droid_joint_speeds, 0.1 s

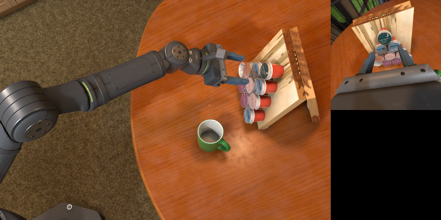R joints 38 60 52 114 -30 81, 642 -620 217, 30 -81 -51, -94 -34 0, 66. Camera 93 -617 1219, 35 16 -92, 26 -96 -7

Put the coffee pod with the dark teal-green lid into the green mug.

[0.02, 0.04, -0.07, 0.07, 0.00, -0.09, 0.40]
